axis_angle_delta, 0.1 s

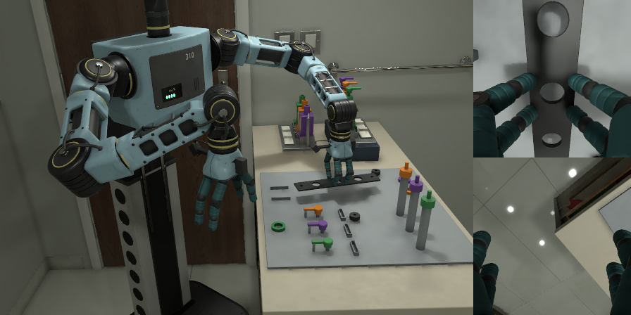R 471 -231 247, 0 0 -100, 0 100 0, 112, tips 19 -66 131, 19 66 131, -19 66 131, -19 -66 131. L 453 317 70, 0 -1 -100, -76 65 0, 29, tips 18 23 130, 19 -22 131, -19 -22 130, -19 23 130. Base. Camera 983 -803 720, -58 69 -43, 78 63 -4

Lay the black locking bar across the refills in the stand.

right position: 0.0 0.0 0.0
left position: -1.0 1.0 2.4; rotation: 0.00 0.01 1.00 10.0; gripper: 1.4; thumb: 0.0 -0.8 -0.3; index: 0.0 1.4 -0.4; middle: 0.0 1.3 -0.4; ring: 0.0 -1.3 -0.4
base: 0.0 0.0 0.0
